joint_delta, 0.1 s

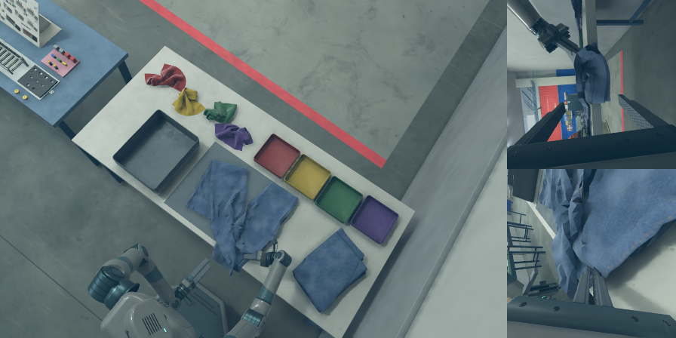R joints 25 9 -16 62 55 -96 -16, 534 -94 822, -28 61 -74, 31 -67 -67, 8. L joints 19 16 -116 76 -66 -97 42, 377 62 805, 99 -9 -10, -11 -9 -99, 128. Torso joints 940. Base. Camera 273 -190 2976, 30 16 -94, 58 -81 5

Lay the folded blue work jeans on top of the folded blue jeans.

R500499498498496503501501 L484465506416484488524500 B500500500
